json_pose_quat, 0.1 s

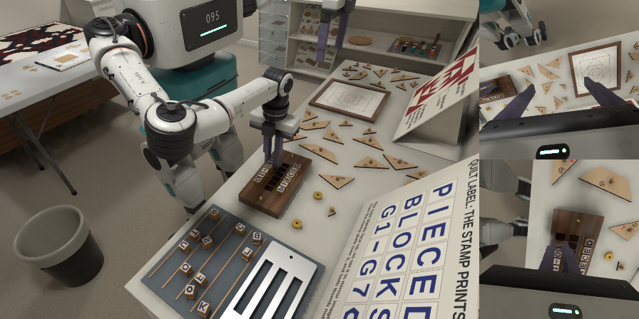R 367 -23 827, 0 0 -100, 99 12 0, 18. L 339 340 1037, 0 0 -100, 0 100 0, 128. Base. Camera 691 -540 1387, -49 56 -67, 77 63 -4
{"right": {"position": [0.367, -0.023, 0.827], "rotation": [0.002, -0.662, -0.749, 0.001], "gripper": 0.018}, "left": {"position": [0.339, 0.340, 1.037], "rotation": [0.000, -0.001, 1.000, 0.000], "gripper": 0.128}, "base": [0.000, 0.000, 0.000]}

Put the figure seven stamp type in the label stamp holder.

{"right": {"position": [0.367, -0.023, 0.824], "gripper": 0.010}}
